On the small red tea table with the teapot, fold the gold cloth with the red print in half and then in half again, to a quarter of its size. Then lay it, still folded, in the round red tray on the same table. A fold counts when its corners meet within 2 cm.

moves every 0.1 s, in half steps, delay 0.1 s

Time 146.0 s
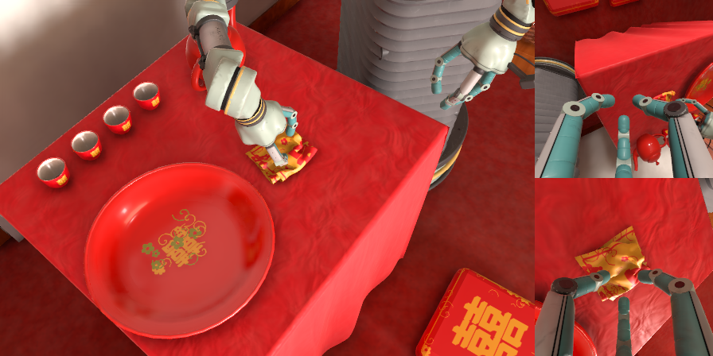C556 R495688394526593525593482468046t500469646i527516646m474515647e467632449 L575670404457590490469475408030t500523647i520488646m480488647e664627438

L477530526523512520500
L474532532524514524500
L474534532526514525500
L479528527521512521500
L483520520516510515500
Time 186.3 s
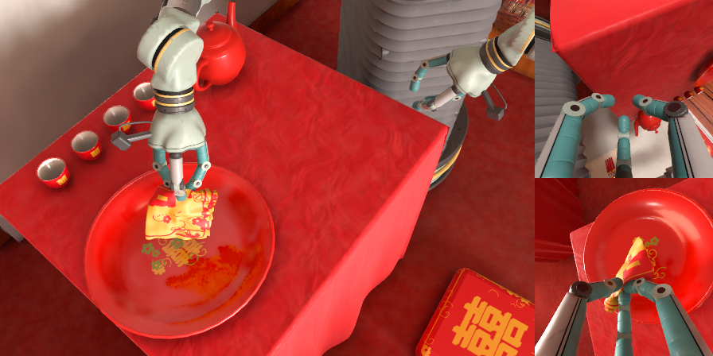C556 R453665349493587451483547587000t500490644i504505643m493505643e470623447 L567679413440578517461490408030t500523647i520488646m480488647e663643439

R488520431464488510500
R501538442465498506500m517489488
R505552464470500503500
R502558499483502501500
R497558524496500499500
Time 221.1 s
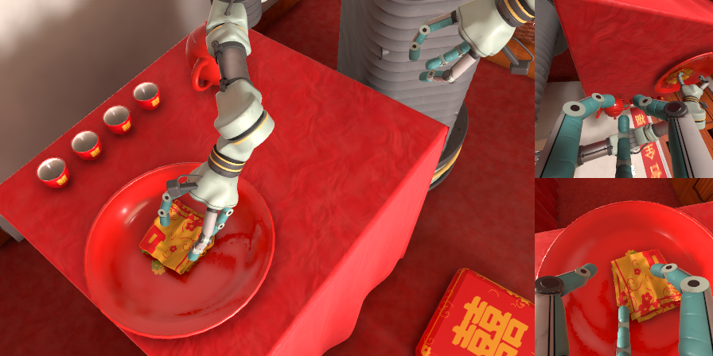C556 R455689344452577457474534590085t500449646i544525647m457525647e478636440 L560647402439578512495511401030t500523647i520488646m480488647e651620436

R501508502
hold
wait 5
R501494504
hold
hold
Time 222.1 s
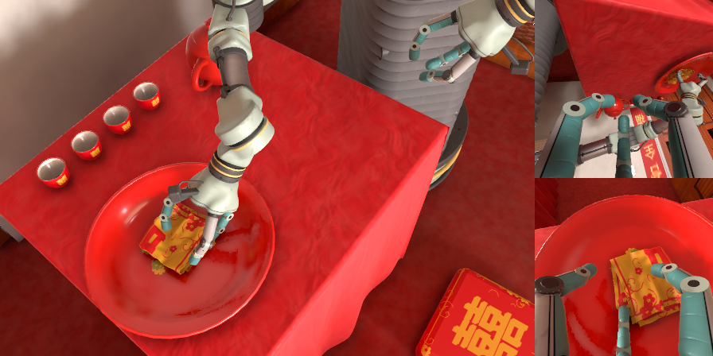C556 R455692344452577457474534590085t500449646i544525647m457525647e479637440 L560647402439578512495511401030t500523647i520488646m480488647e651620436

R501498504
R501500502
R501502502
hold
hold
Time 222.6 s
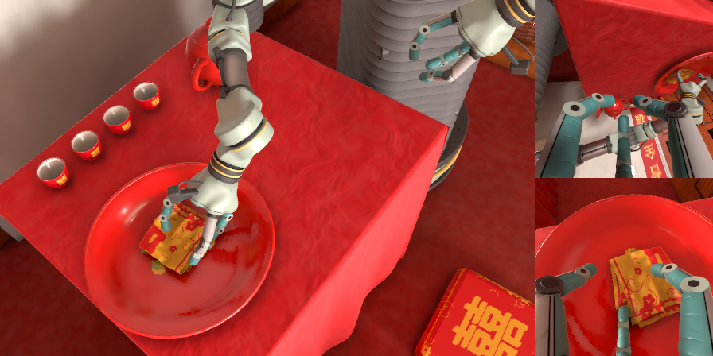C556 R455693344452577457474534590085t500449646i544525647m457525647e479637440 L560647402439578512495511401030t500523647i520488646m480488647e651620436

R503498505
hold
R501500504
Rm499501500
hold
R503498505
R503498509
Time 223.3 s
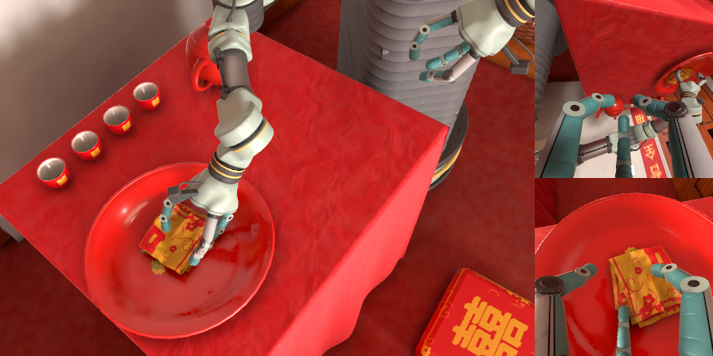C556 R455693344452577457474534590085t500449646i544525647m457525647e479638440 L560647402439578512495511401030t500523647i520488646m480488647e651620436

R502498513
R501498517m498502500
R504498516m497502500
R504498516m497503500
R504498516m496503500
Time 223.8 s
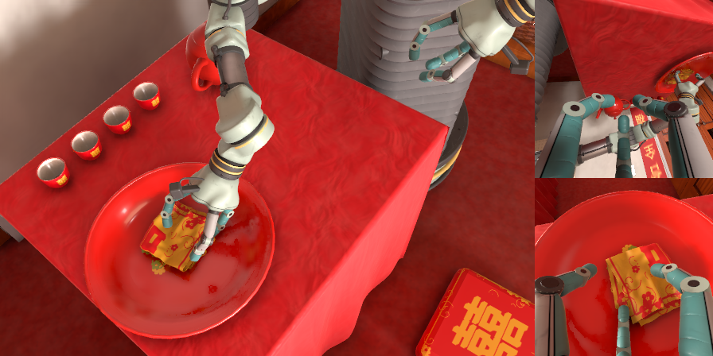C556 R455693346452577457474534590084t500449646i544525647m458524646e476638441 L560647402439578512495511401030t500523647i520488646m480488647e651620436

R503498518
R503498518
R502500515m495504500
R502500515
R502500515
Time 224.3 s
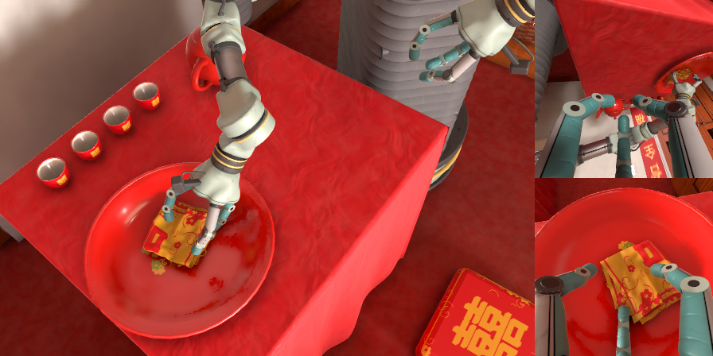C556 R455693350452577457474534590084t500449646i544525647m458524646e473637444 L560647402439578512495511401030t500523647i520488646m480488647e651620436

R502498513m494505501
R501498509
hold
Rm494505500
Rm493506500
hold
R501492502
R501488502m492506500
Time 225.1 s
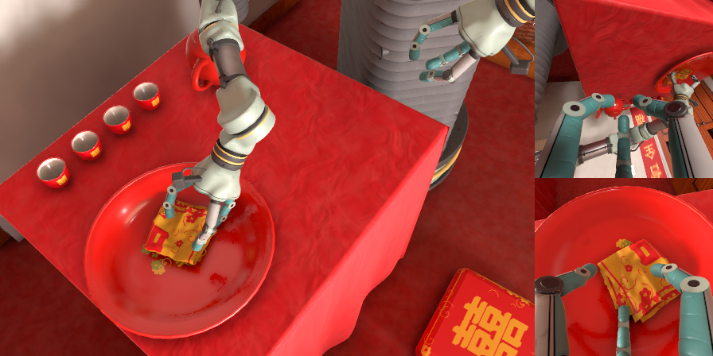C556 R455693351452577457474534590085t500449646i544525647m457524647e471637445 L560647402439578512495511401030t500523647i520488646m480488647e651620436

R502478501
R504466499
R507456496m497502500
R511452493m503497500
R511456491m505496500
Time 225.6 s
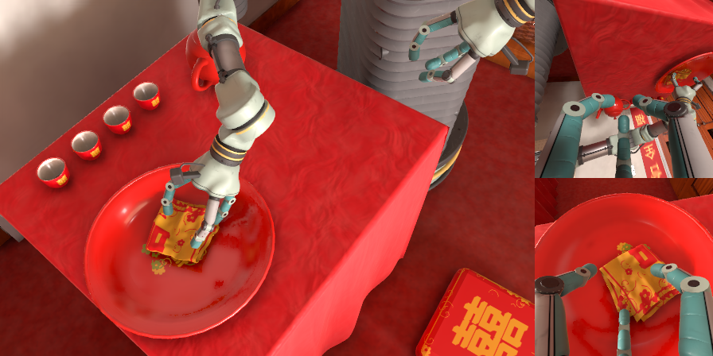C556 R456689351452577457474534590091t500449646i544525647m450530647e471634445 L560647402439578512495511401030t500523647i520488646m480488647e651620436

R511466493m505496500
R507476496
Rm502499500
hold
hold
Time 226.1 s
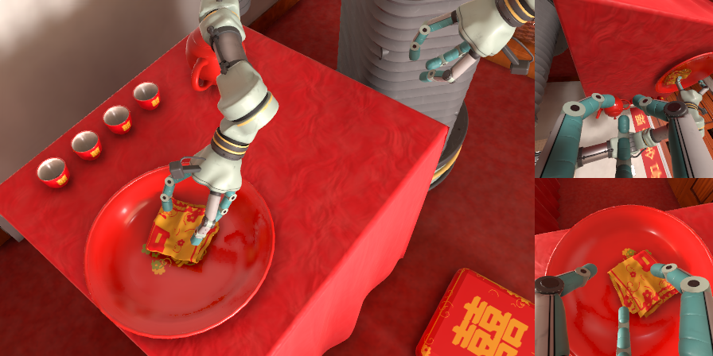C556 R457683349452577457474534590086t500449646i544525647m455526647e473631444 L560647402439578512495511401030t500523647i520488646m480488647e651620436

R502498507506498502500t500504500i497498500m503498500
R503500509511496504500t500512500i490494500m510494500
R505504512517492505500t500512500i490494500m510494500
R506506514521490506500t500512500i490494500m510494500
R505506516525488508500t500512500i489494500m511494500
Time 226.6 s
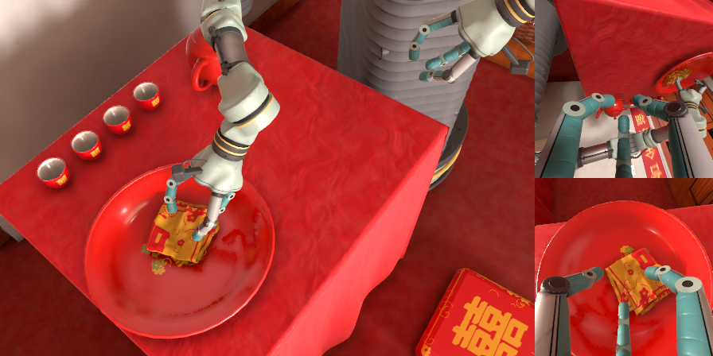C556 R458684350451579462470525592062t500462646i534520647m465520647e475631442 L560647402439578512495511401030t500523647i520488646m480488647e651620436

R505506516525488506500t500511500i489494500m511494500
R507506517525486506500t500503500i495497499m505497499
R505506516525486506500t500509497i487492495m513493495
R507506517525488508500t500502499i497498499m503498499
R508506515525488508500t500508498i490494497m510494497
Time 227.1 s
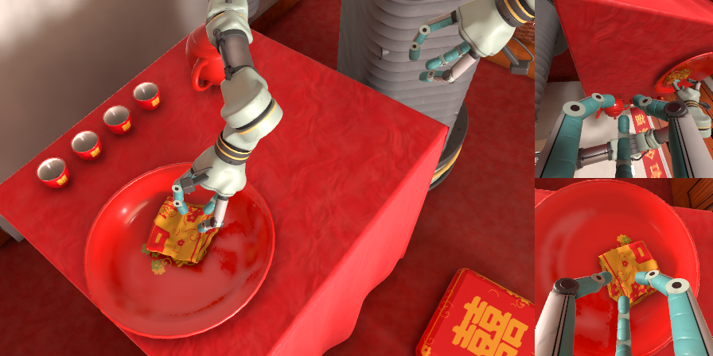C556 R458686353451583473460507592033t500475645i520512645m479512644e478629440 L560647402439578512495511401030t500523647i520488646m480488647e651620436

R507508517525488508500t500498501i504502502m497502502
R505506516525486508500t500503500i496497499m504497499
R505506516525488508500t500496502i506503502m495503502
R507506517525488506500
R507508517525488506500
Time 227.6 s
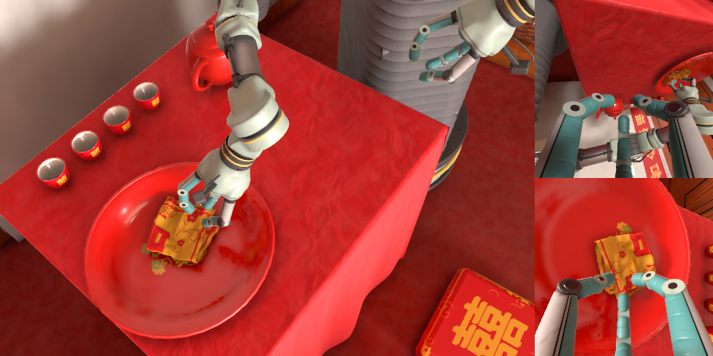C556 R459689356448584484452487587031t500475646i520511645m480511645e483629437 L560647402439578512495511401030t500523647i520488646m480488647e651620436

R505508516523488507500
R506506514521490506500
R505502512515492505500
hold
R502498507504498501500
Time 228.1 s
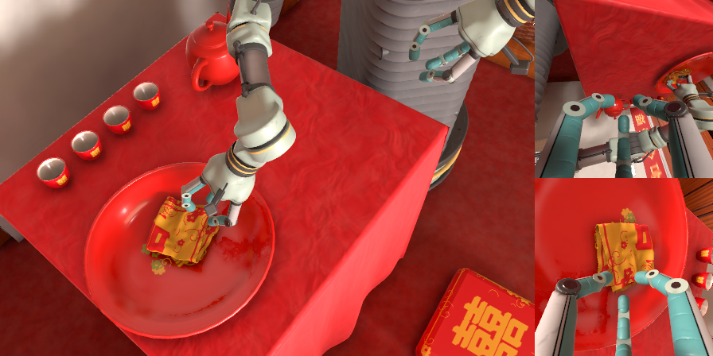C556 R460691359446584493446471579037t500473647i523513646m477513646e489630433 L560647402439578512495511401030t500523647i520488646m480488647e651620436

hold
hold
hold
R501500504
R501506504
R498514506
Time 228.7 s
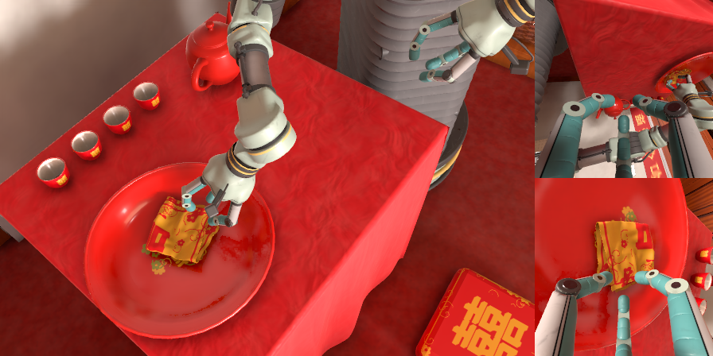C556 R460692359446584494446470579037t500473647i523513646m477513646e489630433 L560647402439578512495511401030t500523647i520488646m480488647e651620436

R498520506498498499500
R496524505
R496522505
R497518503
R499512504
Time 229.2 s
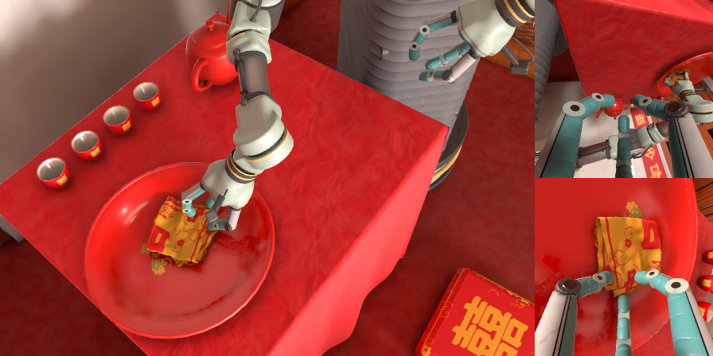C556 R459697359446584493445471578037t500473647i523513646m477513646e489633433 L560647402439578512495511401030t500523647i520488646m480488647e651620436

hold
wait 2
R503496505
R503500505
R503502505
R501504502
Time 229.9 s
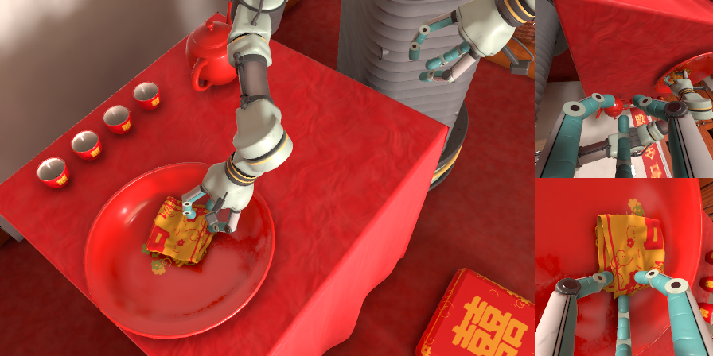C556 R459698359446584493445471578037t500473647i523513646m477513646e489634433 L560647402439578512495511401030t500523647i520488646m480488647e651620436

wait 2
R501500504
hold
R501502504t500498501
hold
Rt500497501
hold
Rt500496501
hold
Rm499500501
Rt500495502
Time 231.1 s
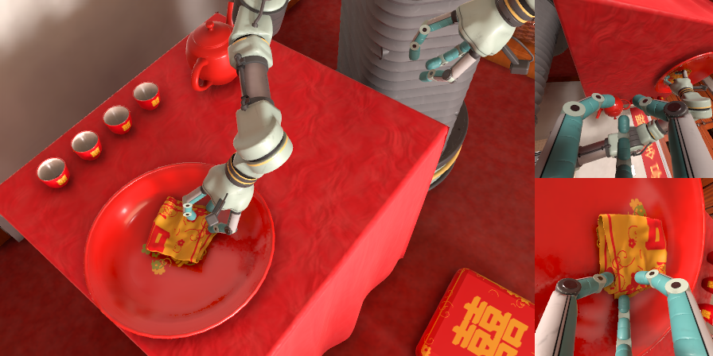C556 R459699359446584493445472579037t500474646i523513646m477513647e489635433 L560647402439578512495511401030t500523647i520488646m480488647e651620436

hold
R502502507t500495502
R503502509t500499501i498499500m501499500
R503504511t500502500i496498499m504497499
R503504511t500506498i492496497m509495497
R503504511t500508497i489494496m511493495
R503502511t500507498m509494496
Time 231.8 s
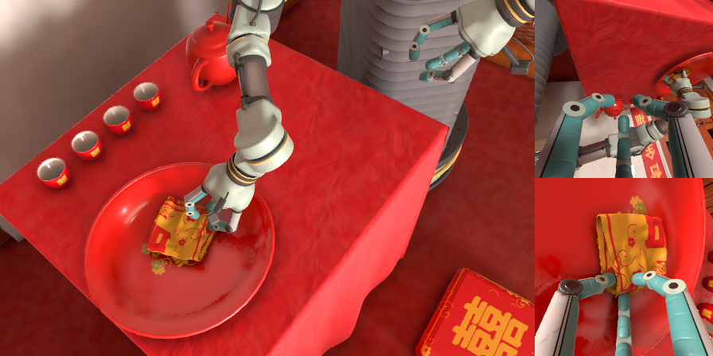C556 R459700360446584493445472579021t500480644i516509644m485509644e488635434 L560647402439578512495511401030t500523647i520488646m480488647e651620436

R503498511i494497498
R503496509t500503500m504498499
R503496509i499499500m501499500
Rt500499501i502501502m498501502
R503496509t500498502i503502503m497502503
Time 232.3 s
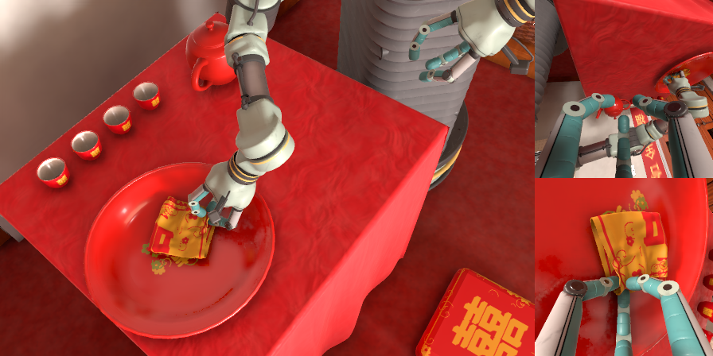C556 R460700362446584493445471578010t500485644i511506642m490505642e486635435 L560647402439578512495511401030t500523647i520488646m480488647e651620436

R503498509i502501502
R503498509t500500501m500500501
R503500509t500501500i498499499m502499499
Rt500502500i496498499m503498499
Rt500503499i495497498m503498498
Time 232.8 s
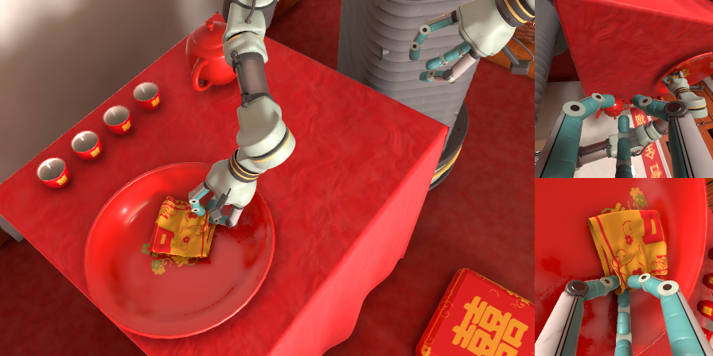C556 R460700363446584493445471578010t500486645i512507644m491506644e485634436 L560647402439578512495511401030t500523647i520488646m480488647e651620436

Rt500504499i495497498m503497498
Rt500504498i495497497m504497498
Rt500504499i495498498
Rm504497499
Rt500504499m504497498
Ri495498498m505497498
Rt500504498
Ri494497497
Rt500505498
hold
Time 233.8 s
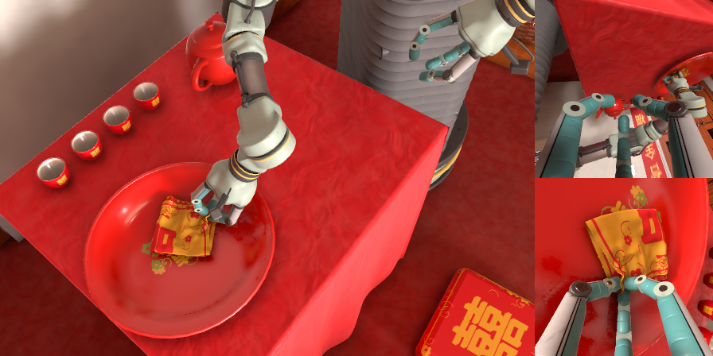C556 R460701363446584493445471578003t500489644i508504644m493505644e484634436 L560647402439578512495511401030t500523647i520488646m480488647e651620436

R501492504t500502499i497499499m503498499
R501484504t500496501i503502501m496502501
R503476503t500493502i507504503m492504503
R507470504t500492502i508505503m490505503
R512464508t500493501i508505502m491505502
R515460511i504503501m495503501
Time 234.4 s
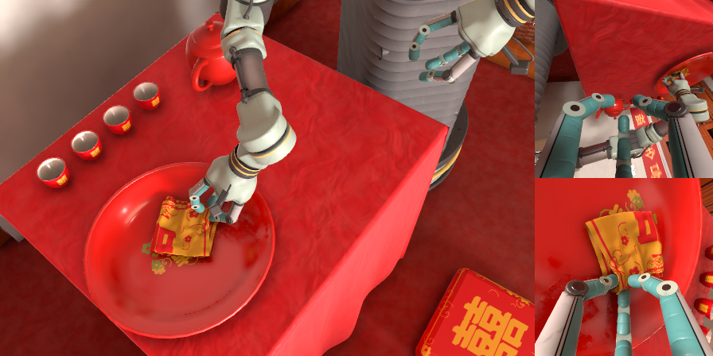C556 R461696363446584493445471578022t500481647i516509647m484509647e484631436 L560647402439578512495511401030t500523647i520488646m480488647e651620436

R519458514t500495500i505503500m495503500
R520460517
R519464519t500494500i505503500m495503500
R516472515t500496500
R511482512
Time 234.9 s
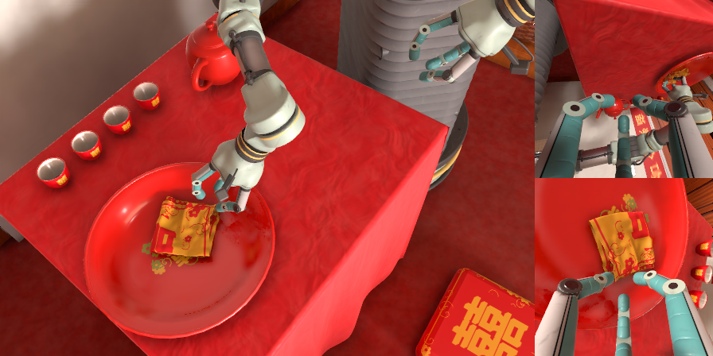C556 R464689366446584493445471578035t500474646i522513647m478513647e481626438 L560647402439578512495511401030t500523647i520488646m480488647e651620436

hold
hold
hold
R498500501501494496500t500504500i496498500m504497500
R494502500501488490500t500505500i495497500m505497500
R486506498501480484500t500505500i495497500m505497500
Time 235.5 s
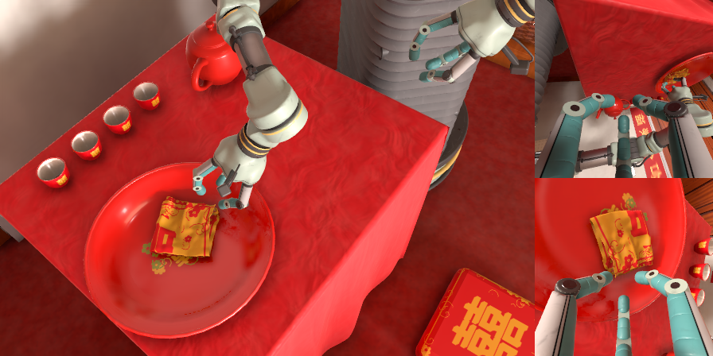C556 R465688366447585492443472577034t500475647i522513647m478513647e479625439 L560647402439578512495511401030t500523647i520488646m480488647e651620436

R485508495500474479500t500505500i495497500m505497500
R482512497501470477500t500501500i498499499m502499499
R485512495501470477500t500504498i494496497m506496497
R487514496502474480500t500502500i499499500m502499500
R489518496501480484500t500503499i497498499m504498499
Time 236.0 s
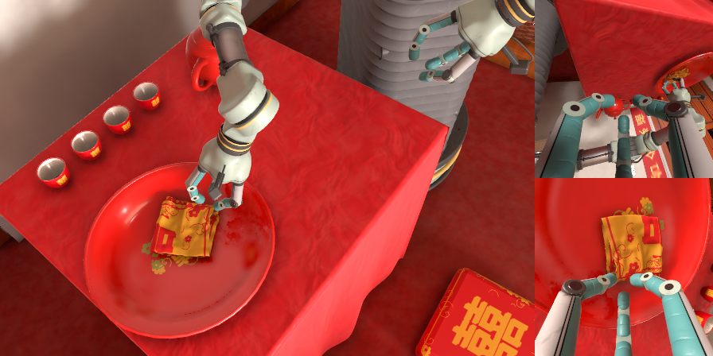C556 R462691365462591485427480565022t500480646i516509646m484509646e474627443 L560647402439578512495511401030t500523647i520488646m480488647e651620436

R492524500t500504498i494497497m506497497
R494530500t500499501i501501501m499501501
R497528503500498500500t500501500i499499500m501499500
R499520502t500503499i496498498m504498498
Rt500499501i503501501m497502501
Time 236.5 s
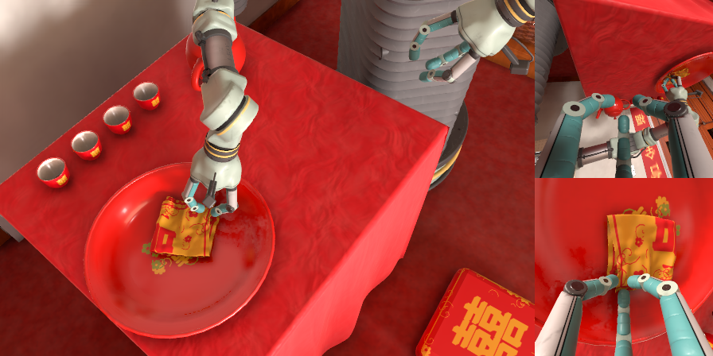C556 R460698364470594483420485558016t500483646i513508645m487508645e472631444 L560647402439578512495511401030t500523647i520488646m480488647e651620436

R501500502
hold
Rm498501501
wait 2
R501500502
R501506502
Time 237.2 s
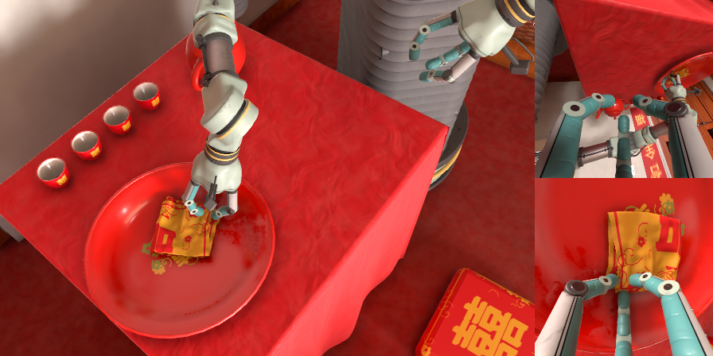C556 R460699364470594483420485558020t500482647i516508646m484509646e472632444 L560647402439578512495511401030t500523647i520488646m480488647e651620436

R501510502
R503508503
R501508504
R501506504
Rm498499501
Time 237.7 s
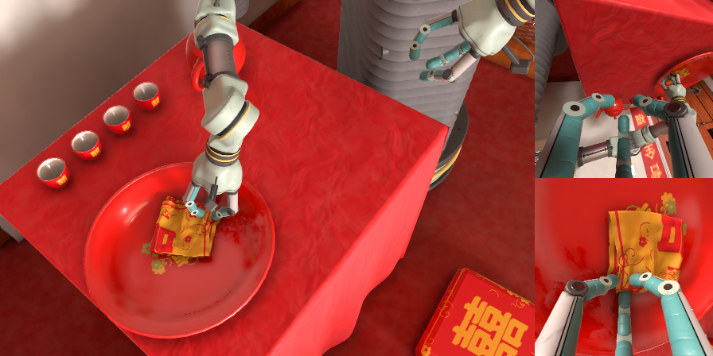C556 R460700364470594482420486558018t500483646i516508646m486509646e473633444 L560647402439578512495511401030t500523647i520488646m480488647e651620436

R501504504t500498501m497499501
hold
Rm496500502
Rt500497501
Rm495500502
hold
Rt500497502
Rm494500502
hold
R501504504496500499500
R501504504495500496500m494500503
R501504504495500496500t500496502
hold
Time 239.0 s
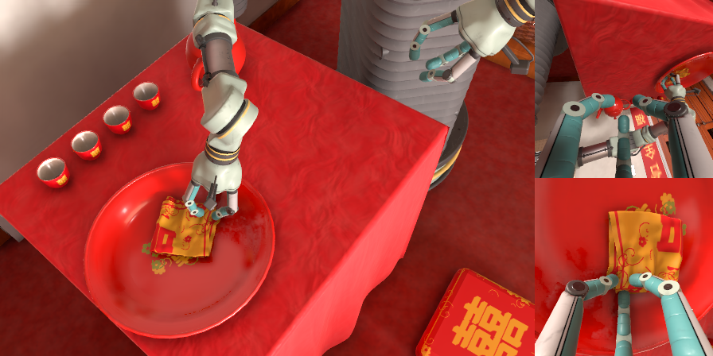C556 R460700364472594480420488558019t500482647i516508646m486509646e471633446 L560647402439578512495511401030t500523647i520488646m480488647e651620436

Rt500497501m493501503
hold
Rt500498500
hold
Rt500499500m492501502
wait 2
R501504504498500499500t500501500m492502503
R501504504494500498500
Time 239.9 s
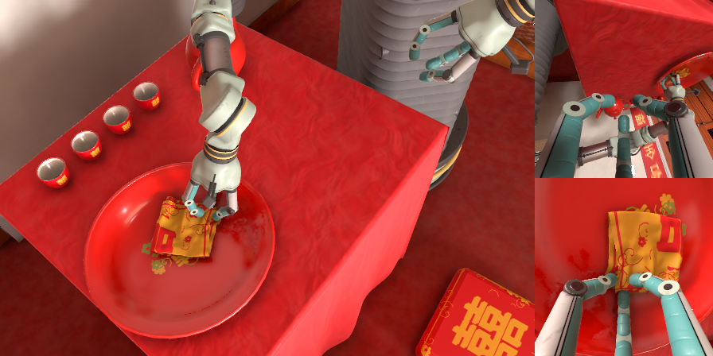C556 R460700364472594479420489558020t500481647i516508646m485509646e471633446 L560647402439578512495511401030t500523647i520488646m480488647e651620436

R501504504492500498500m491502503
hold
hold
hold
hold
hold
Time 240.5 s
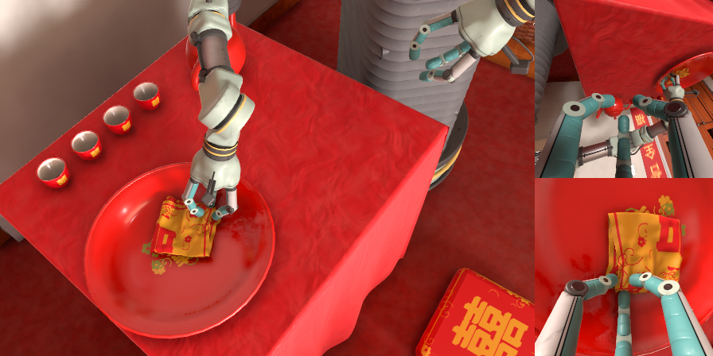C556 R460700364473593476419492559020t500481647i516508646m485509646e469633448 L560647402439578512495511401030t500523647i520488646m480488647e651620436

Rm490502504
R504504501t500501499m494501502
Rt500505498i495498498m503498499
R506506500t500509496i490495495m509494496
R506504500t500511495i487493493m511492494
R507502498m509494495
R506498500t500505498i493496497
R506498500
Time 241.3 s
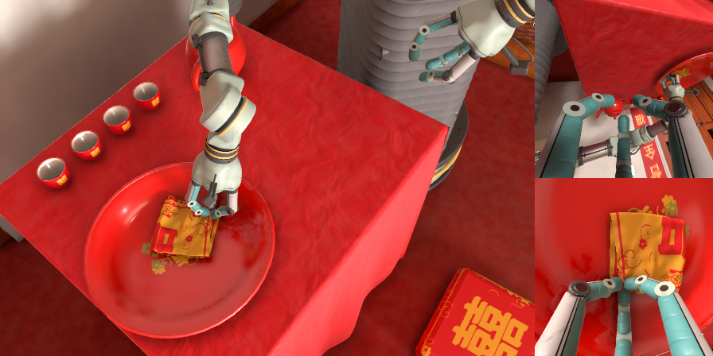C556 R460701363473593476419492559004t500489643i508505643m492505643e469634447 L560647402439578512495511401030t500523647i520488646m480488647e651620436

Rt500505498
Rt500506498i493496496m507495496
hold
hold
R501494502t500505498i494496497m506495497
R501488502t500499500i500499500m500499500
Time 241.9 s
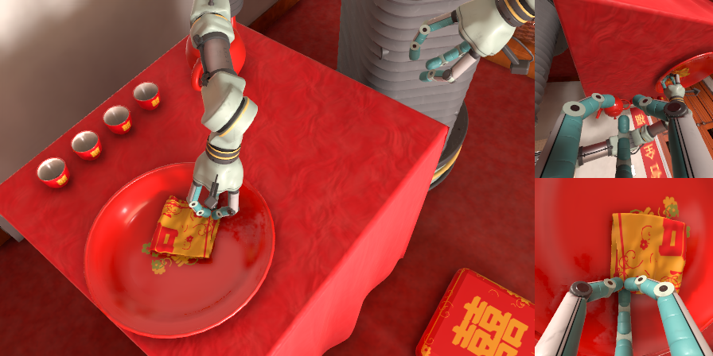C556 R461701363473593476419492559004t500490644i508505643m492506643e470634447 L560647402439578512495511401030t500523647i520488646m480488647e651620436

R501482502t500493501i506503502m494502502
R503476503t500491502i508505503m492504503
R505468504t500490502i510506503m490506503
R509458505t500494501m493504501
R515450507t500494500i506504500m494504500
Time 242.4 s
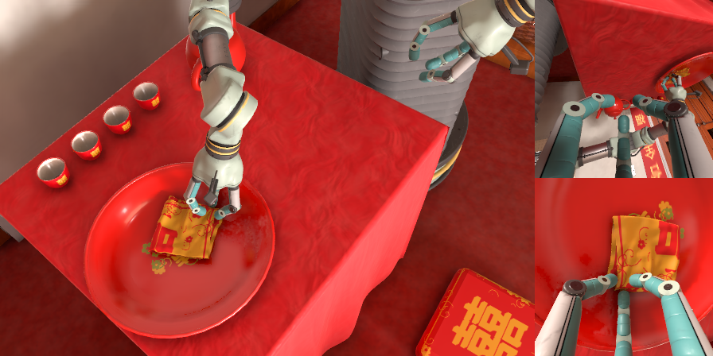C556 R462696363473593476419492559026t500479646i518510647m482511647e469631447 L560647402439578512495511401030t500523647i520488646m480488647e651620436

R522444511t500497500i504502500m497502500
R527450515t500495500i505503500m495503500
R525458514
R518472510t500497500
hold
